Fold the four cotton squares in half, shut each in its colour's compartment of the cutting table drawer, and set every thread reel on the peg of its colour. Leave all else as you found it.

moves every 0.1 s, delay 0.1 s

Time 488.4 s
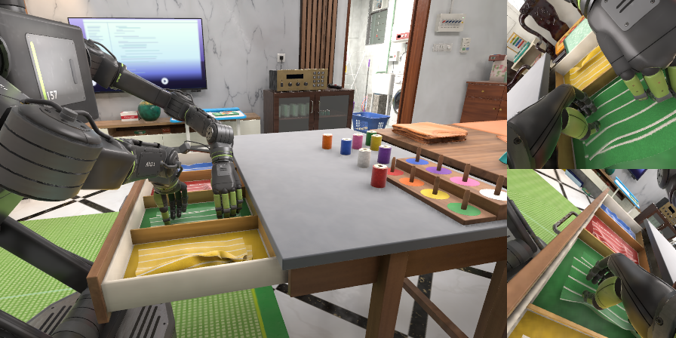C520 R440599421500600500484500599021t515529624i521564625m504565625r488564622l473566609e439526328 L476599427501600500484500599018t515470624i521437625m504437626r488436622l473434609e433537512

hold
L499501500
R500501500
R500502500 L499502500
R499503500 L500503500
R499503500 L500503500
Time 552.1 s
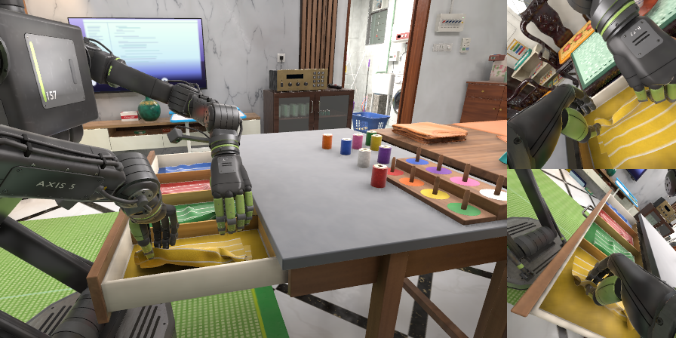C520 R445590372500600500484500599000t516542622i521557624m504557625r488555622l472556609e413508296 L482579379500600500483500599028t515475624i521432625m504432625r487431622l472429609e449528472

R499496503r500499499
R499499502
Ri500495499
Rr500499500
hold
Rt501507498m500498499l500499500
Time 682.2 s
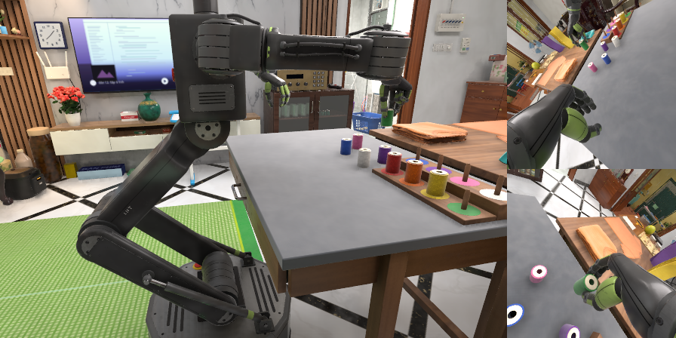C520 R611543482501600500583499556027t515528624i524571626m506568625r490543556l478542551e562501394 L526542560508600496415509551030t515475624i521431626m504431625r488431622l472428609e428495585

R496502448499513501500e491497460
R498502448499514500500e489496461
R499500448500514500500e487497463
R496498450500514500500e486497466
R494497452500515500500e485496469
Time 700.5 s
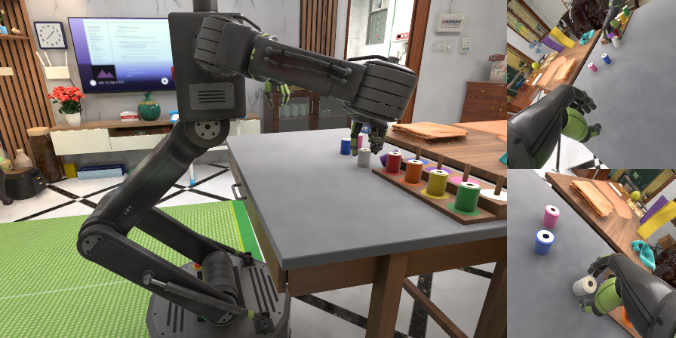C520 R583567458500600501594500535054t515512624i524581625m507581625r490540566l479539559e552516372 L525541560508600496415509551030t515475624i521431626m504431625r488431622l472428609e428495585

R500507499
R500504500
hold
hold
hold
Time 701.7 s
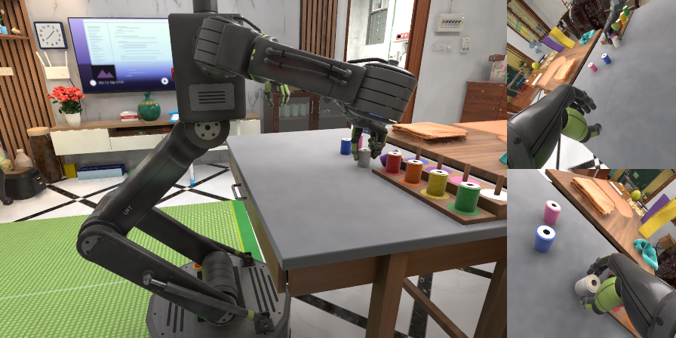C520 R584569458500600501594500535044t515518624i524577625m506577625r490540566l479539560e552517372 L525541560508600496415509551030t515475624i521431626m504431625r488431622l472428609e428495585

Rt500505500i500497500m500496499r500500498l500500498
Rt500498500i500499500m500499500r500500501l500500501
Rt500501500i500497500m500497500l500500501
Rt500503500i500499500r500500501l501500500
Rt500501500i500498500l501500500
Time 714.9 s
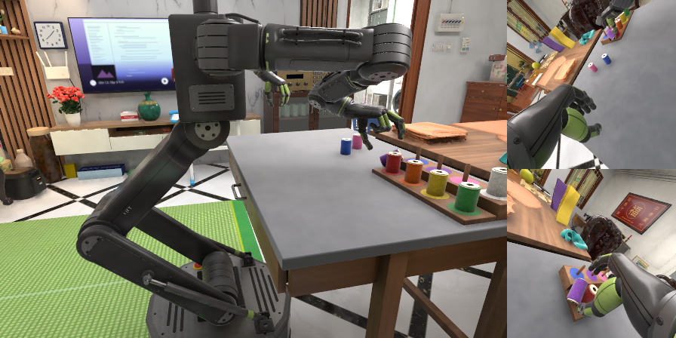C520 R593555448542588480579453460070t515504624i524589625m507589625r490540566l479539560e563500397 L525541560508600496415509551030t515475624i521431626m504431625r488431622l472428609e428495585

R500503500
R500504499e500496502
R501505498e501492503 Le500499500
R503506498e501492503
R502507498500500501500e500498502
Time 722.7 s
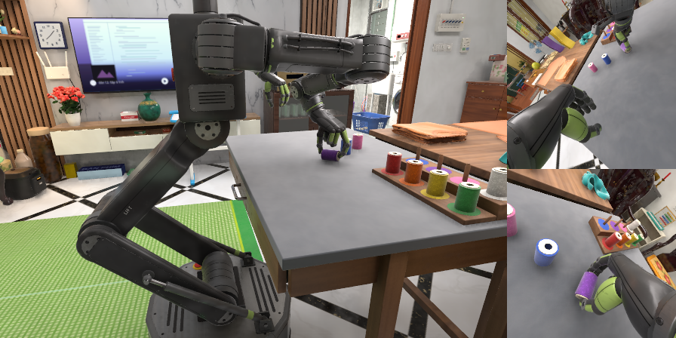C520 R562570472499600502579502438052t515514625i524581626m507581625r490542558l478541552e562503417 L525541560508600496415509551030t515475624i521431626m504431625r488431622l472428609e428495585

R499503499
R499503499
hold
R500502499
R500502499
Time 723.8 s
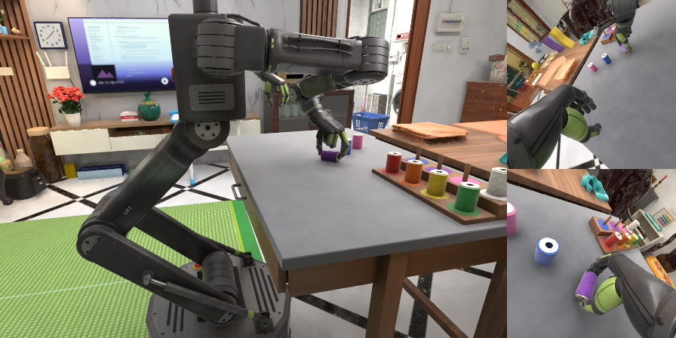C520 R561571472501600501579500438052t515514625i524581626m507581625r490542558l478541552e562503418 L525541560508600496415509551030t515475624i521431626m504431625r488431622l472428609e428495585

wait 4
Rt501506499m499498500r500501500
Rt501503500i500499500m500499500
Rt500499500i500501500m500501500r500499500
Rt500497500i500503500m500503500r500499500
Rt500496500i500504500m500504500
Rt500497500i500503500
Rt500496500i500503500m500502500r500500501l500500501
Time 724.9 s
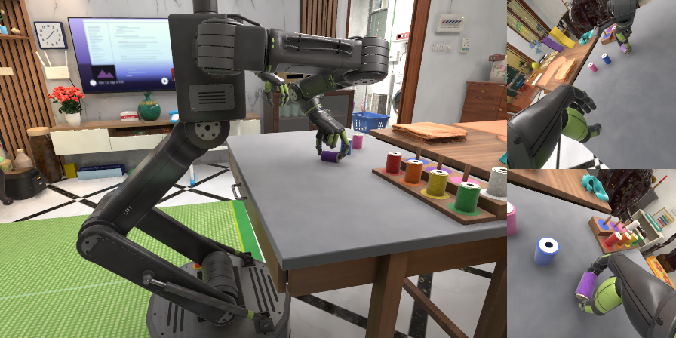C520 R561571472501600501579500438058t515511624i524584626m507584625r490541558l478541552e562504418 L525541560508600496415509551030t515475624i521431626m504431625r488431622l472428609e428495585

Rt500496500i500503500m500503500r500500503
Rr500499503l501497503
Rl501498504
Rt500497500i499502500m500503500r500500502l500499503
Rr500500502l500500502
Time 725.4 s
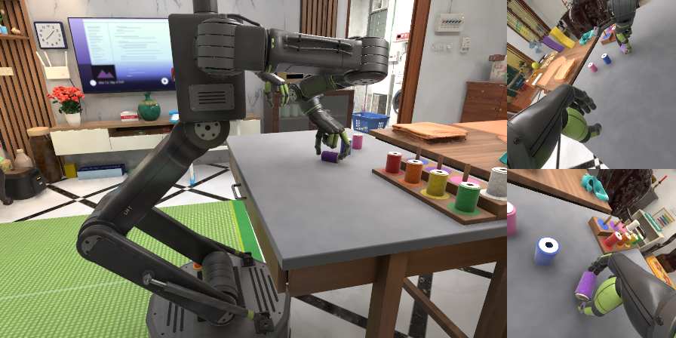C520 R561571472501600501579500438068t515506624i524588626m507588625r490541561l478539556e562504418 L525541560508600496415509551030t515475624i521431626m504431625r488431622l472428609e428495585

Rl500500502
Ri500501500r500500502
Rr500500502l500500502
Rr500500502
Rr500500502l500500502
Rr500500502
R499498499
R500495499
R500492499
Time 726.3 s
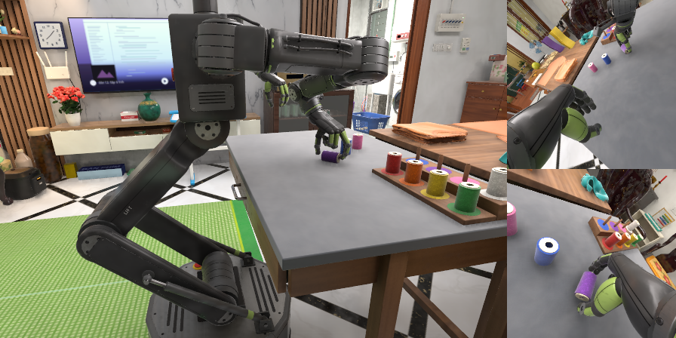C520 R561570472501600501579500438070t515504624i523589626m507590625r490540566l478539560e562503418 L525541560508600496415509551030t515475624i521431626m504431625r488431622l472428609e428495585

R500490499e501485501
R500486499500499500500e501477502
R499482499501498500500i500499500m500499500e501477499 Le500498501
R500486497503494501500t500504500m500498500r500500499l501500499
R502492495505489501500t500501500m500499500r500499500l501500500
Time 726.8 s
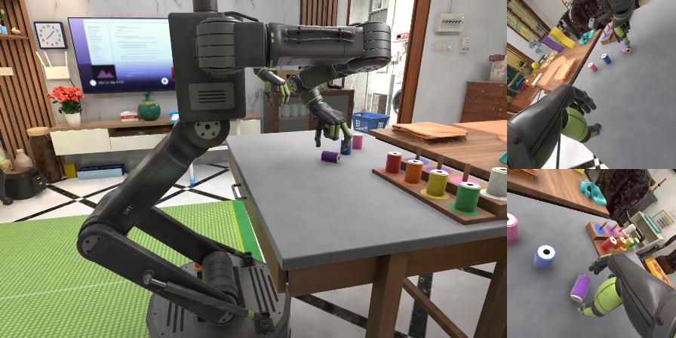C520 R561562472501600502580500441070t515504624i523589626m507589625r490540566l478539560e563494416 L525541560508600496415509551030t515475624i521431626m504431625r488431622l472428609e428495585

R503496495507487501500t500504500m500498500r500500499l500500499
R503499496508487501500t500499500m500499500r500500501l500500501
R503500496507488501500l500499500
R503501495507488501500t500499500i500499500l500500501
R504501495507487501500
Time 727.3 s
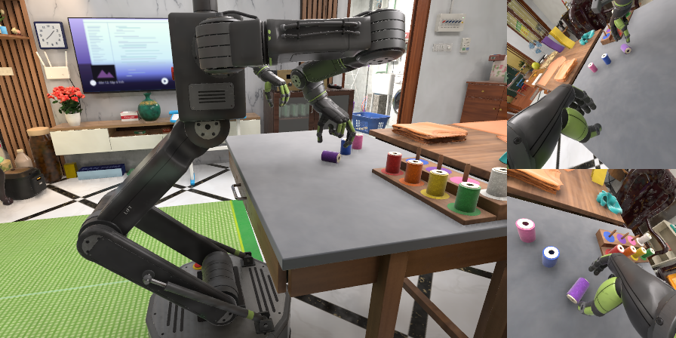C520 R563560471497599514592508462067t515506625i523588626m507587625r490540566l479539560e563493402 L525541560508600496415509551030t515475624i521431626m504431625r488431622l472428609e428495585

R504501495507487500500t500501500
R504501496508487500500t500504500m500498500r500500499l500500499
R503502496507487501500t500501500i500499500m500499500e495498472
R503502495507487501500t500503500m500498500e493498472 Le500503500
R504501495507488501500t500499500i500498500m500499500
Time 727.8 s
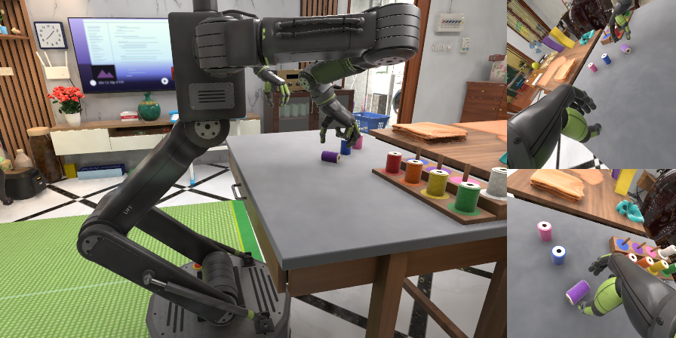C520 R564560469491596526598513488064t515508625i523587626m507586625r490540566l479539559e561493386 L525541560508600496415509551030t515475624i521431626m504431625r488431622l472428609e428495585

R503501495507488501500r500500501
R504499496508487501500t500499500
R504502496508487501500
R504502495507487501500t500501500i500499500
R503502495507487501500t500504500m500498500r500500499
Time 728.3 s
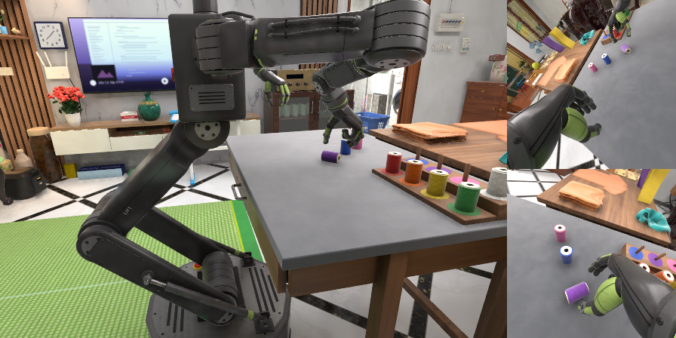C520 R566560468481592535598515514063t515508625i523586626m507586625r490540566l479539559e555495371 L525541560508600496415509551030t515475624i521431626m504431625r488431622l472428609e428496585

R503502496507488501500t500501500m500499500r499500500e490498482
R503502496507488501500t500503500i500499500m500498500r500500499e491496485
R504502496507487501500t500499500m500499500r500500501
R504502497508487501500r501500500
R504502497507487501500t499500500i500499500r500500501
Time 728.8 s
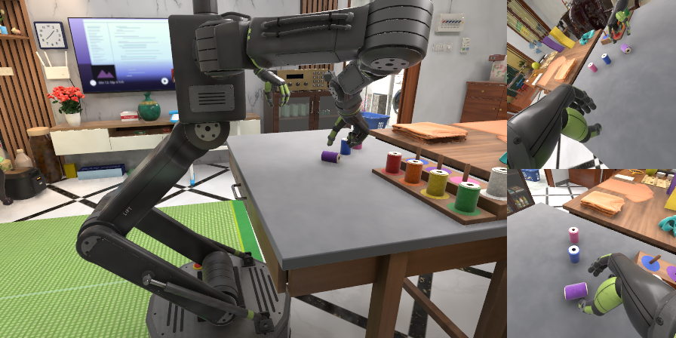C520 R568561466470586541591513540059t515510625i523584626m507584625r490540566l479539559e550494363 L525541560508600496415509551030t515475624i521431626m504431625r488431622l472428609e428496585

R504502496507487501500r499500500
R503502497507488501500t500501500i500499500
R503504497507488501500t500504500i500499500m500498500r500500499
R504505497506488500500t500501500m500499500
R504506497506489500500t500503500i500499500m500498500
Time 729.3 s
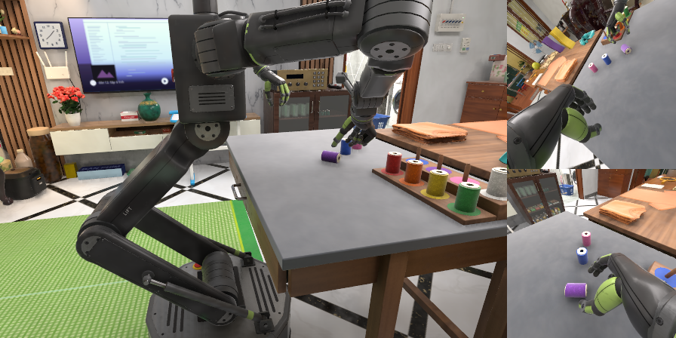C520 R569560465458580543578507562057t515512625i523583626m507583625r490540566l478539559e549491362 L525541560508600496415509551030t515475624i521431626m504431625r488431622l472428609e428496585

R502507497507488501500t500499500m499500500
R499508498507488501500m499500500
R496511502506490500500m500501500
R493515505504494500500
R491520507m501500500
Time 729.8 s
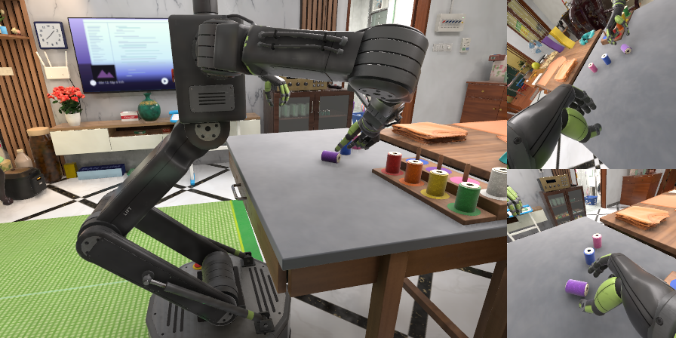C520 R569564465449575543565500576056t515511625i523583626m506582625r490540566l478539559e547508360 L525541560508600496415509551030t515475624i521431626m504431625r488431622l472428609e428496585

R491519507
R492516506
R493513504
R495511503
R497508502
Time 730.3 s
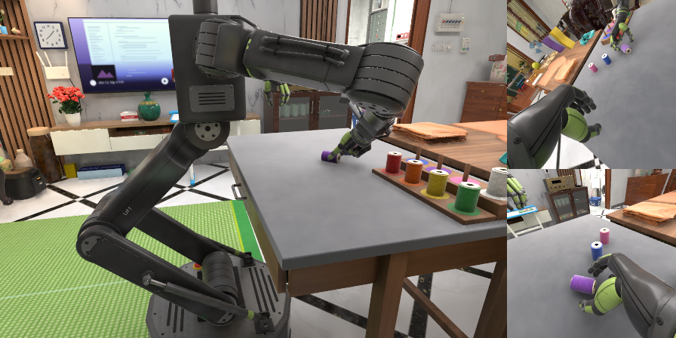C520 R564571468449574543564500577056t515511625i523583626m507582625r490540566l478539559e548511363 L525541560508600496415509551030t515475624i521431626m504431625r488431622l472428609e428496585

hold
hold
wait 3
R500505499
R500506499
hold
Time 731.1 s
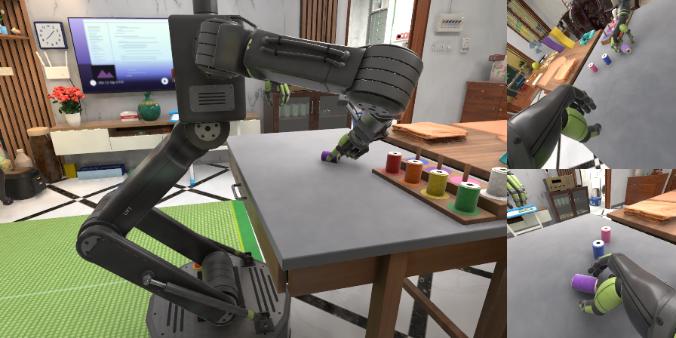C520 R564572469449574543564500577056t515511625i523583626m507582625r490540566l478539559e549511363 L525541560508600496415509551030t515475624i521431626m504431625r488431622l472428609e428496585

hold
R500503501t500502500i500498500m500498500
R500504503500499501500t500503500i500499500
Rt501507499i500497499m500496499r500500498l501500498
Rt500505500i500495500m500495500r500500501l501500500
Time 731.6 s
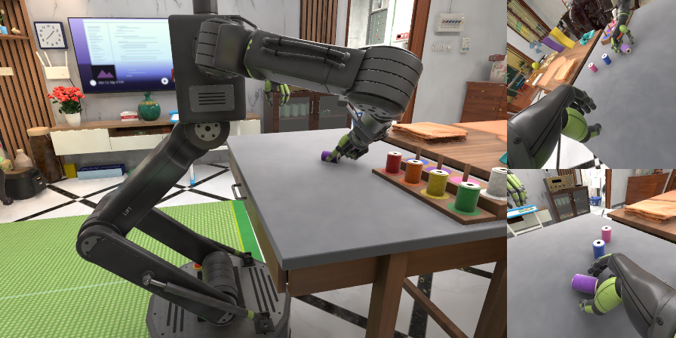C520 R564573470448574542563501577053t515513625i523581626m507581625r490540566l478539559e549512364 L525541560508600496415509551030t515475624i521431626m504431625r488431622l472428609e428496585

Rt500504500m500495500r500500501l500500501
R500502500t500501500i500499500m500500501
Rt500506500i500498500m500498500r500500499l500500499
Rt500501500r500500499l501500500
Rt500505499i500496500m500496499r500500498l500500499
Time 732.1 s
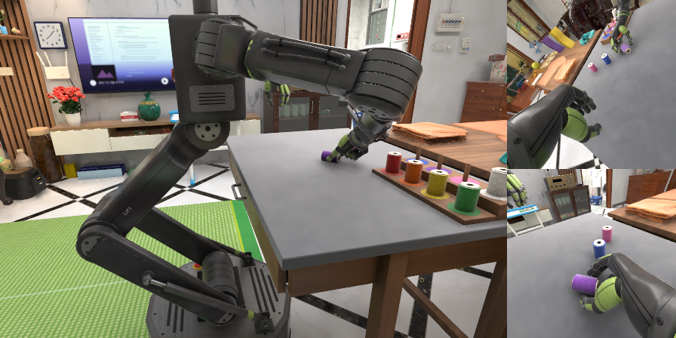C520 R564572470448574542563500577042t515520624i523577625m507577625r490540566l479539559e549512364 L525541560508600496415509551030t515475624i521431626m504431625r488431622l472428609e428496585

Rt500501500i500499500m500498500r500500501l500500501
Rt500506499i500497499m500497499r500500499l500501499
Rt500500501i500499500m499500500r500500501l500500501
Rt500505500i500496500m500497500r500501498l500500499
Rt500502501m500496501r500500501l500500501
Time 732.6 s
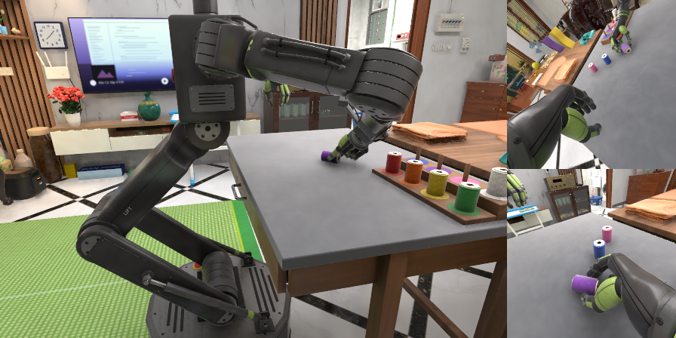C520 R564572470448574542563500577035t515524624i523573625m506573625r490540565l479539559e549512364 L525541560508600496415509551030t515475624i521431626m504431625r488431622l472428609e428496585

Rt500504500i500496500
Rt500499500i500496500m500501500
Ri500495500
Rt500503499i501500500m500497499
Rt500509498i500499499m500495499r500500498l501500499
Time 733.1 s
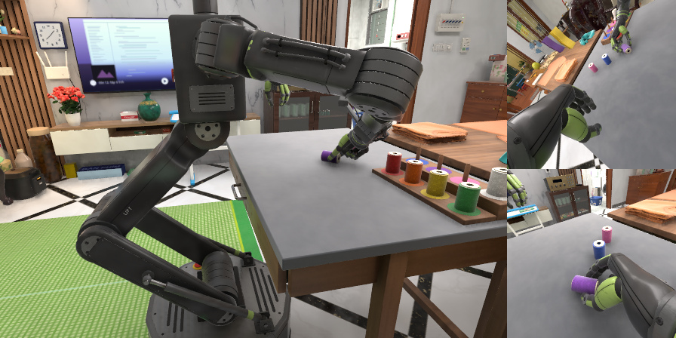C520 R564572470448574542563500577033t515523625i524569626m506573625r490540566l478539560e549512364 L525541560508600496415509551030t515475624i521431626m504431625r488431622l472428609e428496585

Rr500500497l501500497
Rt500507499i499497499
R500502499t500507499m500496499r500500497
Rt500508499m500495499r500500497l500500498
Rl500500498
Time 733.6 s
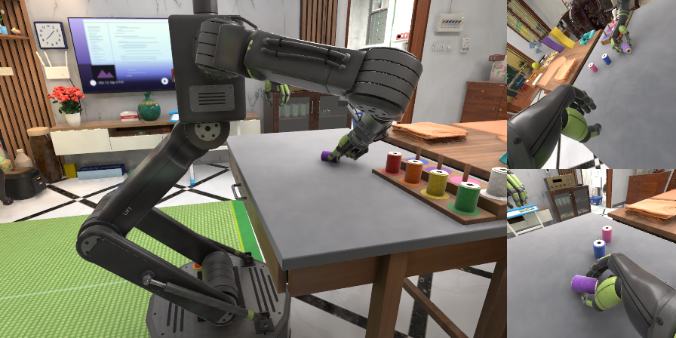C520 R564573470448574542563501577030t516525624i524570625m507571625r490540562l479539557e549512364 L525541560508600496415509551030t515475624i521431626m504431625r488431622l472428609e428496585

R500501499r500500497l500500498
R500498499l500501498
R500494499
R500490499r500501498l500501498e502488499
R500486499500500499500
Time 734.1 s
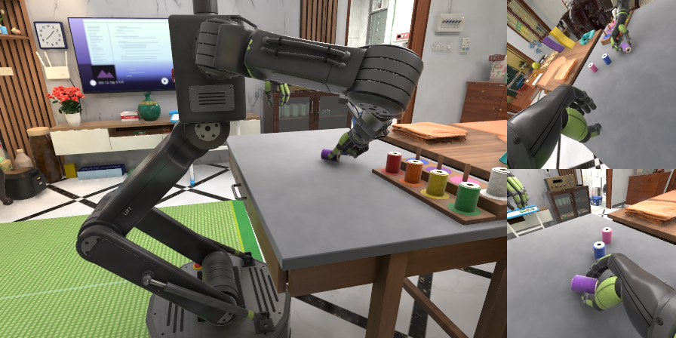C520 R564570470448574542563500577030t515526625i524570625m507571625r490540559l479540554e549509364 L525541560508600496415509551030t515475624i521431626m504431625r488431622l472428609e428496585

R500483499499500498500
R501481499499499497500r499502499l500501499
R501480499499499496500
R501479498498499495500
R502479496497498494500
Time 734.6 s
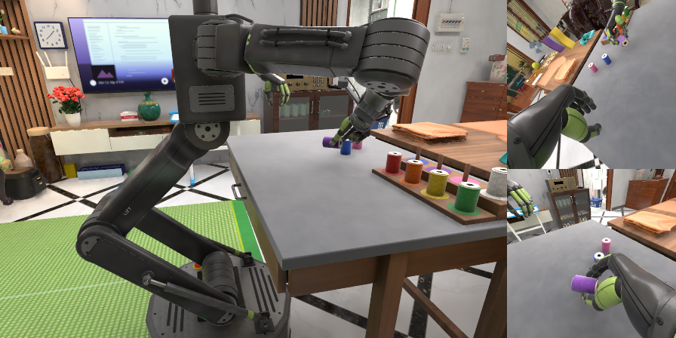C520 R564558470452578541563498578030t515526625i524570625m507571625r490542557l478542552e550499362 L525541560508600496415509551030t515475624i521431626m504431625r488431622l472428609e428496585

R504480495496497492500e499476498
R505482493496497491500
R507485492496497490500
R510488489495497489500
R511489487494497488500
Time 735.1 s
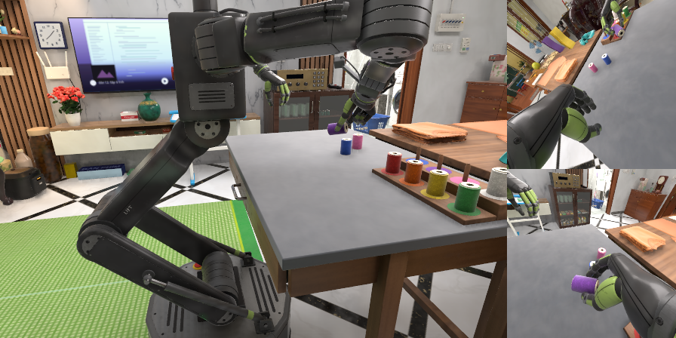C520 R568547466464588532558494581030t515526625i524570625m507571625r490542557l478542552e548488360 L525541560508600496415509551030t515475624i521431626m504431625r488431622l472428609e428495585

R512491486495497487500
R513497485494496487500
R515500486494496486500e495489497
R516502485494496485500
R516503484493496485500
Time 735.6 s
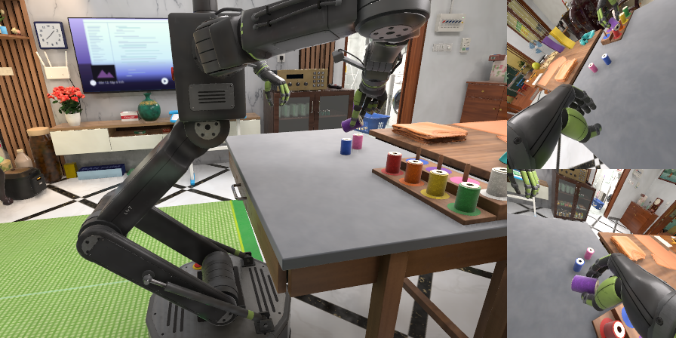C520 R576543458487597520550490586030t515526625i524570625m507571625r490542557l478542552e545482358 L525541560508600496415509551030t515475624i521431626m504431625r488431622l472428609e428496585

R516503484493496485500
R515504485493496484500
R514503485494496484500
R514503485494496485500
R515503484493496484500
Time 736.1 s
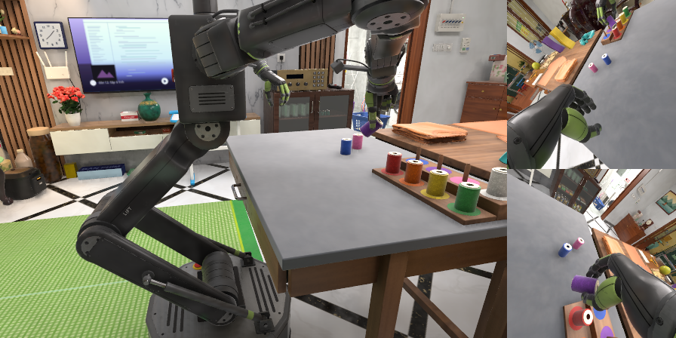C520 R586543449515599507540487591030t515526625i524570625m507571625r490542557l478542552e542481355 L525541560508600496415509551030t515475624i521431626m504431625r488431622l472428609e428496585

R514503484493496484500
R514503485494496485500
R515503485494496486500
R515504485494496486500e496501495
R515505485494497486500
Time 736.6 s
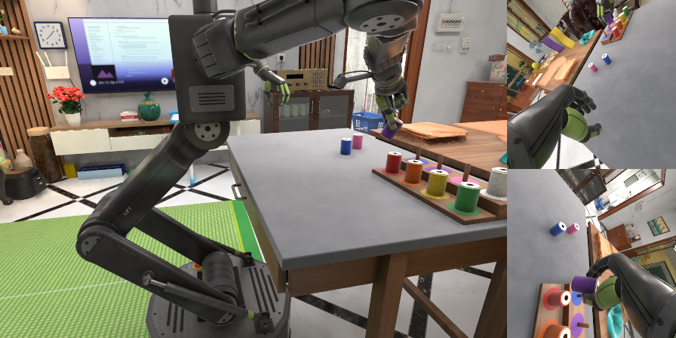C520 R595542440542590497529489595030t515526625i524570625m507571625r490542557l478542552e539482351 L525541560508600496415509551030t515475624i521431626m504431625r488431622l472428609e428495585

R515505484494497487500
R514505485495497488500
R514504485495497489500
R515504486496497490500
R516506486496498491500
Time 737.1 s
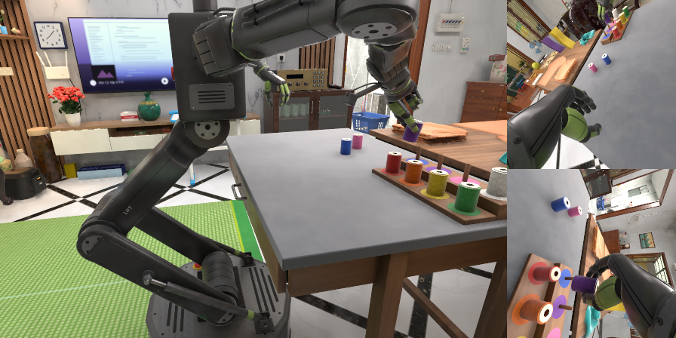C520 R604542432563578492521493597030t515526625i524570625m507571625r490542557l478542552e536485348 L525541560508600496415509551030t515475624i521431626m504431625r488431622l472428609e428495585

R517507485497498492500
R517507484497498493500
R516507484498499494500
R515508485499499496500
R513510488499499498500
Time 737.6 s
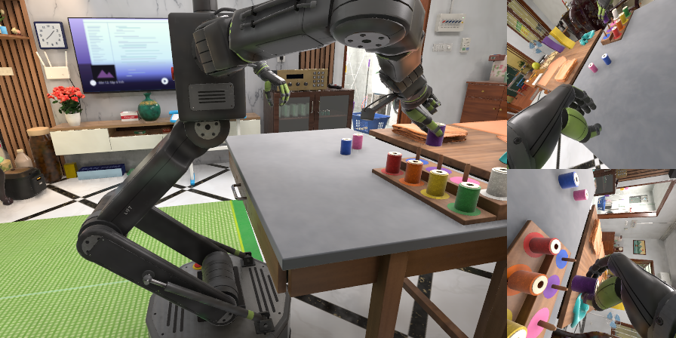C520 R614544424573568490518496598030t515526625i524570625m507571625r490542557l478542552e535488346 L525541560508600496415509551030t515475624i521431626m504431625r488431622l472428609e428495585

R509511492
R504510497
R501507499
hold
hold
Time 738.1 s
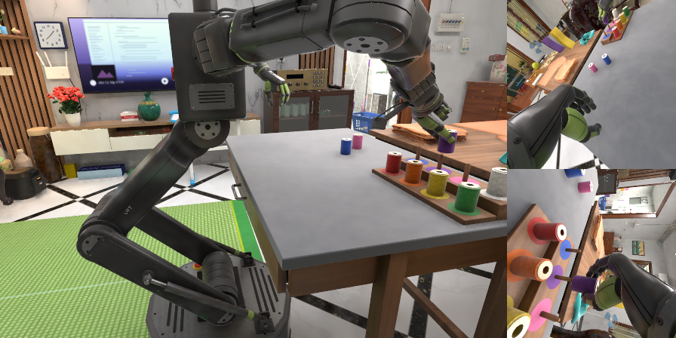C520 R617547421573567490517497599030t515526625i524570625m507571625r490542557l478542552e535489346 L525541560508600496415509551030t515475624i521431626m504431625r488431622l472428609e428495585

hold
R498505501
R497506502
R496507502t501508498m499494498
R497507501
R499508500
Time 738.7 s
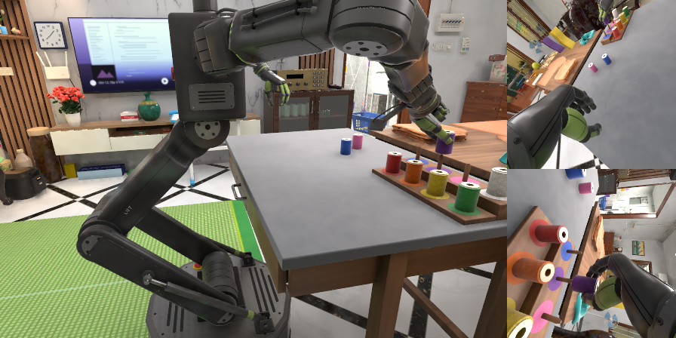C520 R616548422573567490517497599030t516526625i524570625m506571625r490542557l478542552e535490346 L525541560508600496415509551030t515475624i521431626m504431625r488431622l472428609e428495585

R499509500
R500510500
R500509499
R500509499
R500509499
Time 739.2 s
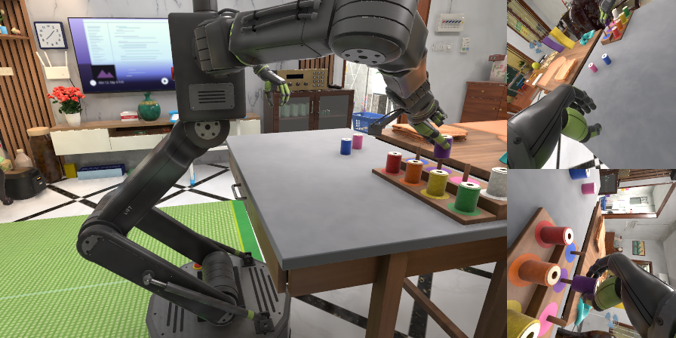C520 R616551422573567490517497599030t516526624i524570625m506570625r490542557l478542552e535493346 L525541560508600496415509551030t515475624i521431626m504431625r488431622l472428609e428495585

R500509500
R499509500
R499509500
R500509500
R500509500
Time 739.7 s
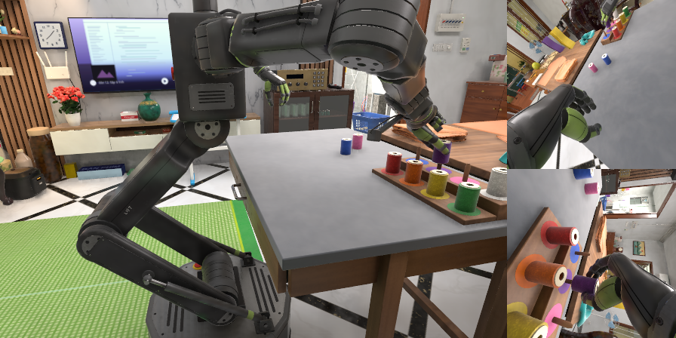C520 R616555422573567490517497599030t516526624i524570625m506570625r490542557l478542552e536495347 L525541560508600496415509551030t515475624i521431626m504431625r488431622l472428609e428495585

R499509499
R499510499
R500509499t499508498m501495498
R500509499
R499509499
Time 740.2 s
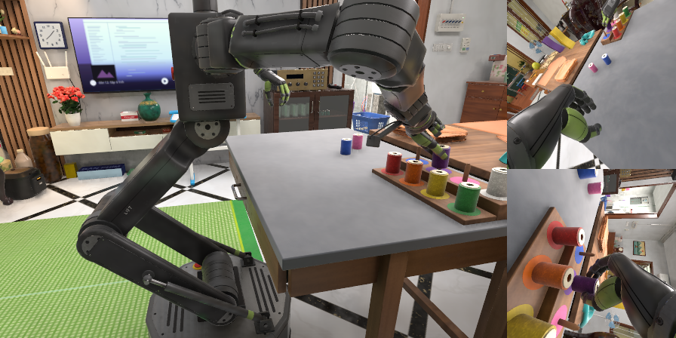C520 R616558422573567490517496599030t516526624i523570625m506570625r490542557l478542552e536497347 L525541560508600496415509551030t515475624i521431626m504431625r488431622l472428609e428495585

R500509499
R500509499r500501499
R500508499l500500499
R500501499 L500501499
Rt502509499
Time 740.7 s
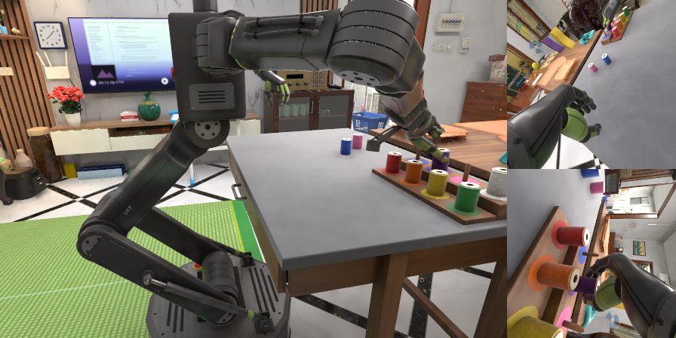C520 R616560422574567490517496599030t514526624i523570625m507571625r490543556l478542551e536498347 L525541560508600496415509551030t515475624i521431626m504431625r488431622l472428609e428495585

hold
hold
hold
hold
R501504500
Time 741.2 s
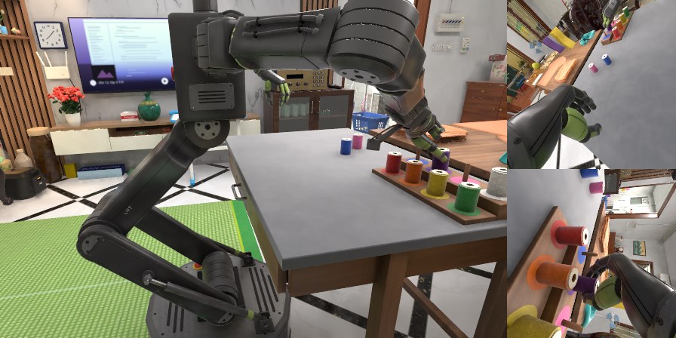C520 R616559421573567490517497599030t515526625i524570625m507571625r490543556l478542551e536498347 L525540560508600496415509551030t515475624i521431626m504431625r488431622l472428609e428495585

R502505500t500506498m500495499
R501505500t500502500i500499500m500498500
R501505500t500499500i500501500m500501500 L500503500
Rt500497500i500504500m500503500
Rt500495500i500506500m500505500
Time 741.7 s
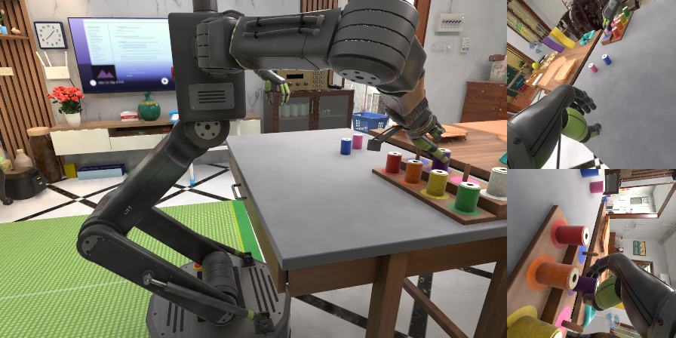C520 R616560422573567490517497599032t515525625i524570625m507572625r490543556l478542551e536498347 L525540560508600496415509551030t515475624i521431626m504431625r488431622l472428609e428495585

Rt500492499i500506500m500506500r500498503l501498504
Rt500495499i500501500m500502500r500499503l500499503
Rm499499500r500498507l501498506
Rt500497500i500502500m499501500r500500504l500500503
Rr500500504l500500503
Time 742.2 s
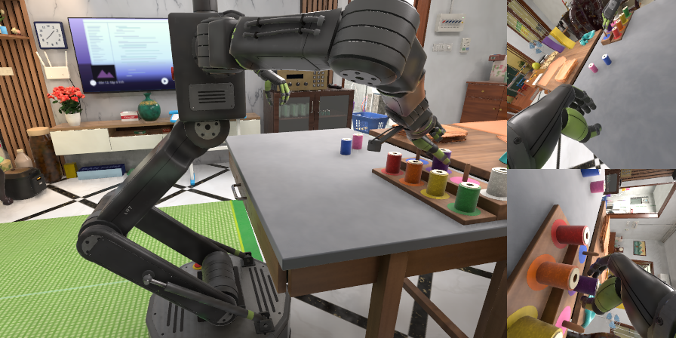C520 R616560422573567490517497599043t515518624i524575625m506576625r490541561l478540556e536498347 L525540560508600496415509551030t515475624i521431626m504431625r488431622l472428609e428495585

Rr500500502l500500502
Rr500500502
hold
Rr500499501l501500501
Rr500499501
hold
Rr500500501l500500501
R500502500r500500501
R499497500
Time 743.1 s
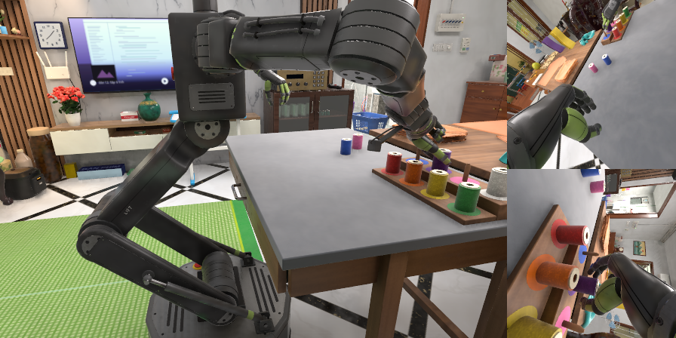C520 R616560422573567490517497599048t515515624i524578625m506578625r490540566l479539559e536498347 L525540560508600496415509551030t515475624i521431626m504431625r488431622l472428609e428495585

R499492500
R499487500
R499482501
R498477506501501501500
R496476513501502502500
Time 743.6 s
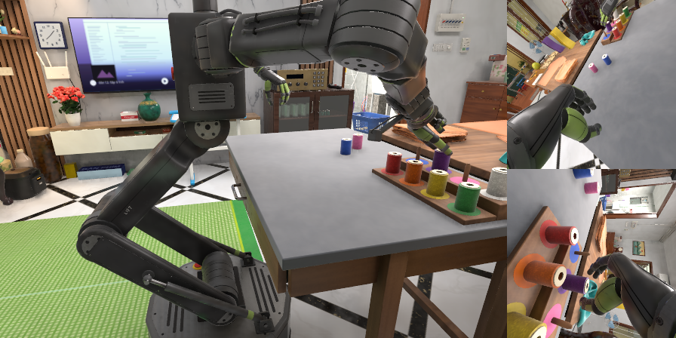C520 R616551422573567490517496598048t515515624i524578625m506578625r490540566l479539560e536492347 L525540560508600496415509551030t515475624i521431626m504431625r488431622l472428609e428495585

R495484522502504503500
R495493529503505504500i500501500m500501500
R495498533503506505500
R494499535504507506500t500499500e521497523
R493500534505508508500
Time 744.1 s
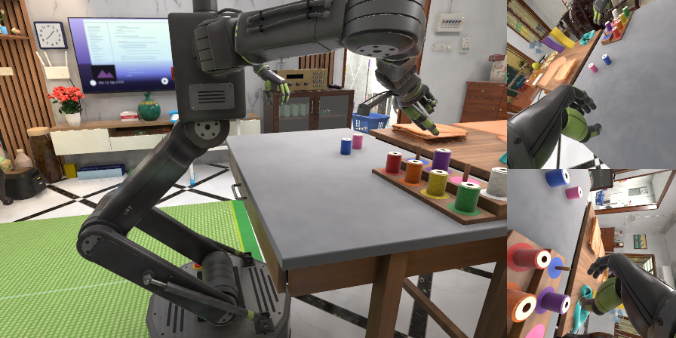C520 R613543437567573487526493596049t515515624i524579625m506579625r490540566l479539560e544489355 L525540560508600496415509551030t515475624i521431626m504431625r488431622l472428609e428495585

R493500532505509508500
R493502532506510508500
R493503533506510509500i500501500m500501500
R494502532506510510500
R495501533507511510500t500499500e516497533
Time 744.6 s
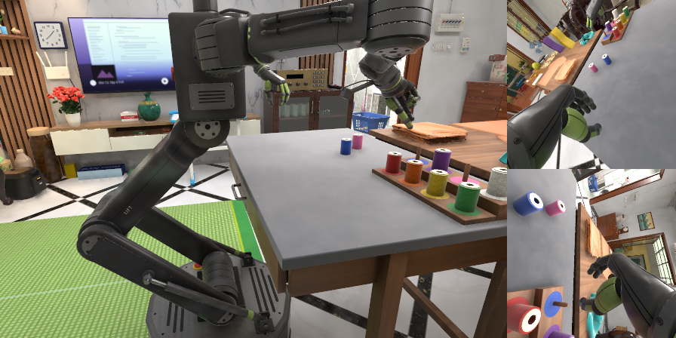C520 R609543456551585484545489589050t515514624i524579625m506579625r490540566l479539560e555490371 L525540560508600496415509551030t515475624i521431626m504431625r488431622l472428609e428495585

R494502533507512510500
R494502534507511510500
R494501534507511510500
R494500533506511510500t500499500i500501500m500501500
R493501532506511510500e507499533
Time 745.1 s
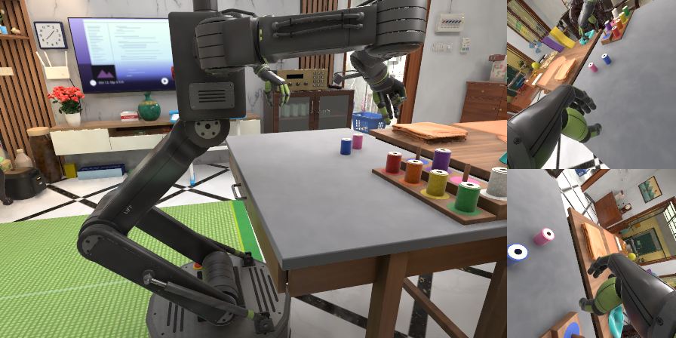C520 R605543475530595487565490575051t515514624i524580625m506580625r490540566l479539560e561491389 L525541560508600496415509551030t515475624i521431626m504431625r488431622l472428609e428494585

R492501533506511509500e505499533
R492501533506510508500e504502533 Le500500500
R493502533506509508500e503503533
R494504532505508507500 Le500497500
R492509532505508507500t500499500i500501500
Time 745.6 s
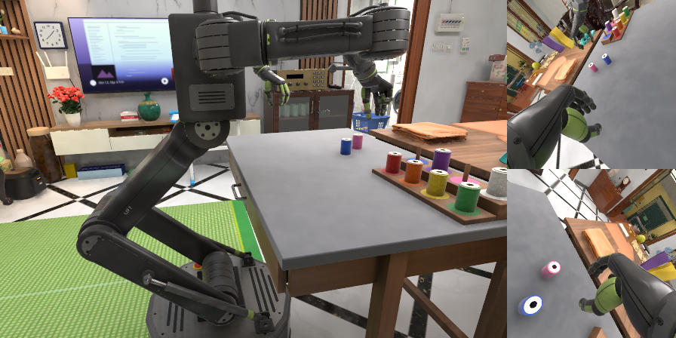C520 R601544494511599494580495560053t515513624i524580625m506581625r490540566l479539560e563492408 L525541560508600496415509551030t515475624i521431626m504431625r488431622l472428609e428494585

R491514529504507506500
R492518524504505504500
R495527517503504503500
R498531509502503502500e497514512
R499531503e498512507 Le499500500
